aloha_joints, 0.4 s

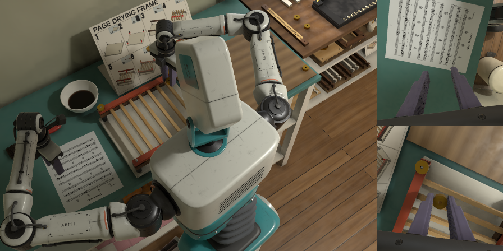R joints 104 39 -105 91 -79 84 132, 504 -205 136, 0 -1 -100, -99 -15 0, 26. L joints 91 61 -81 102 93 -100 -40, 454 323 168, 0 0 -100, -99 -15 0, 42. Torso joints 343. Base. Camera -356 416 1438, 42 -35 -84, -66 -75 -2
[1.597, 1.061, -1.417, 1.774, 1.618, -1.741, -0.700, 0.33, 1.820, 0.677, -1.840, 1.589, -1.384, 1.461, 2.298, 0.21, 0.343, 0.000, 0.000, 0.000]

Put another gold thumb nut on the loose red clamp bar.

[1.599, 1.061, -1.416, 1.774, 1.619, -1.743, -0.700, 0.33, 1.825, 0.535, -1.801, 1.750, -1.373, 1.436, 2.370, 0.14, 0.342, 0.000, 0.000, 0.000]
